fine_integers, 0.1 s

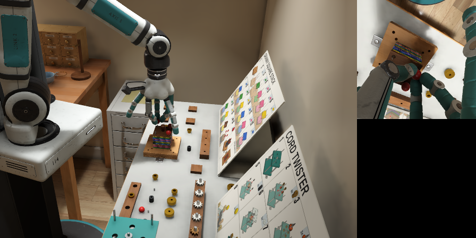R 365 220 101, 0 1 -100, 21 98 1, 10, tips 0 -12 147, 92 -30 144, 7 10 146, -8 11 147, -89 -28 145. Base. Camera 748 -686 658, -28 82 -49, 94 34 3
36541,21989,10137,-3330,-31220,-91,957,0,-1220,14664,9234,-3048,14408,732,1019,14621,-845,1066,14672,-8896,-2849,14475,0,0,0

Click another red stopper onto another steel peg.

36508,22144,9865,-3360,-31217,-91,0,0,-616,14325,9196,-3044,14426,361,599,14324,-448,547,14349,-8908,-2844,14467,2,0,-1
